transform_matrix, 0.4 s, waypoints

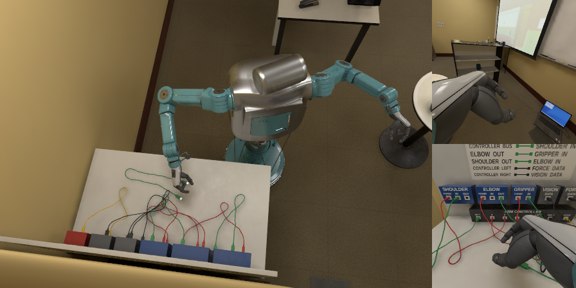R 355 -458 143, 36 54 -76, 83 -56 0, 17, tips 15 25 125, 15 70 125, 6 43 74. L 299 606 234, 70 -32 -64, -42 -91 0, 17, tips 15 -25 124, 15 -70 126, 7 -43 74. Base. Camera 815 -315 1781, -38 2 -92, 15 99 -4
right matrix: 0.424 0.831 0.361 0.355 0.633 -0.556 0.539 -0.458 0.648 0.000 -0.762 0.143; gripper: 0.017; thumb: 0.015 0.025 0.125; index: 0.015 0.070 0.125; middle: 0.006 0.043 0.074
left matrix: 0.585 -0.417 0.695 0.299 -0.265 -0.909 -0.322 0.606 0.766 0.004 -0.642 0.234; gripper: 0.017; thumb: 0.015 -0.025 0.124; index: 0.015 -0.070 0.126; middle: 0.007 -0.043 0.074
base: 0.000 0.000 0.000

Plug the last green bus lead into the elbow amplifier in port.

right matrix: 0.461 0.763 0.453 0.327 0.546 -0.646 0.534 -0.572 0.700 0.001 -0.714 0.102; thumb: 0.015 0.025 0.124
left matrix: 0.585 -0.416 0.696 0.299 -0.263 -0.910 -0.322 0.606 0.767 0.005 -0.641 0.233; thumb: 0.015 -0.024 0.124; index: 0.014 -0.070 0.125; middle: 0.006 -0.043 0.074
